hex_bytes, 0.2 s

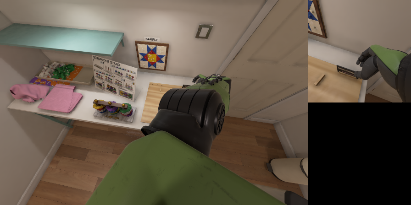R 356 704 601, -37 92 11, 17 -5 98, 23, tips 15 28 124, 23 66 126, 6 66 125, -10 40 66. Base. Head -58 60. Camera 1558, 0 87 50, 100 0 0

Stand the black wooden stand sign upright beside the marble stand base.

7DF7FE867800800800C12800800800800800800800800800800800800800800800800800
